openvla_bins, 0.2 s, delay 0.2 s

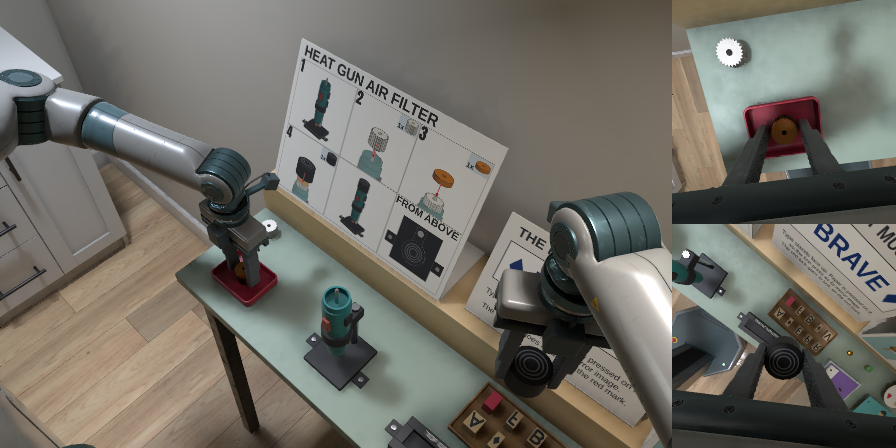R 233 178 687, 1 65 76, 98 17 -15, 51. L -179 91 1093, 0 65 76, 73 52 -44, 47. Camera 923, 0 -65 -76

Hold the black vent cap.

128 128 128 128 128 128 82 128 111 110 128 128 128 94
